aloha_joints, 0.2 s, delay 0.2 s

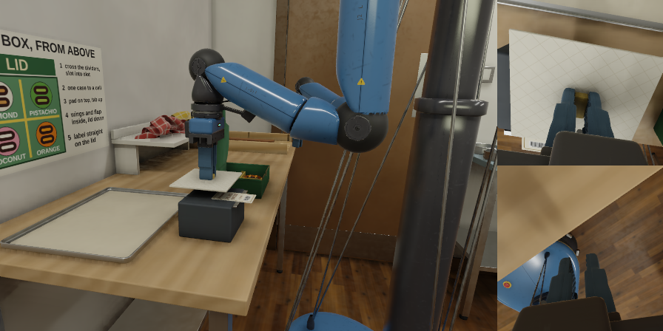R joints 47 -10 119 3 -104 -31, 295 -427 880, 8 -2 -100, -26 -97 0, 14. L joints -1 -10 124 0 -114 10, 359 213 911, 0 0 -100, 16 -99 0, 13. Torso joints 737. Base. Camera 41 814 1100, 34 -91 -24, -94 -35 3
[-0.012, -0.173, 2.168, -0.003, -1.993, 0.168, 0.14, 0.812, -0.177, 2.070, 0.047, -1.821, -0.536, 0.15, 0.737, 0.000, 0.000, 0.000]

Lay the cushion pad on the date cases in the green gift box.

[-0.280, -0.200, 2.189, -0.003, -1.987, 0.457, 0.10, 0.812, -0.177, 2.069, 0.048, -1.821, -0.536, 0.15, 0.737, 0.000, 0.000, 0.000]
